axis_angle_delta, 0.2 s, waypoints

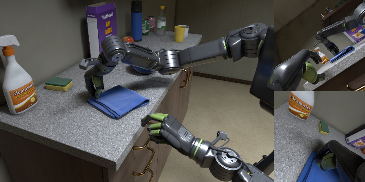R 592 -380 33, -1 4 -100, 43 -90 -5, 3, tips 17 41 122, 21 58 124, 4 59 124, -12 57 122, -28 59 109. L 483 -125 26, 52 -71 -48, -29 39 -88, 39, tips 14 -20 124, 24 -74 125, 6 -74 125, -10 -40 66, -21 -39 59. Camera 709 340 453, -32 -81 -49, -93 36 0

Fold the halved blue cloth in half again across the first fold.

right position: 0.1 -0.2 0.3; gripper: 0.0; thumb: 0.0 0.6 -0.2; index: 0.0 -0.4 -0.1; middle: 0.0 -0.3 -0.1; ring: 0.0 -0.1 0.0; little: 0.0 -0.1 0.0
left position: 0.0 0.0 0.0; gripper: 3.9; thumb: 0.0 0.0 0.0; index: 0.0 0.1 0.0; middle: 0.1 0.1 0.0; ring: 0.0 0.0 0.0; little: 0.1 0.0 0.0
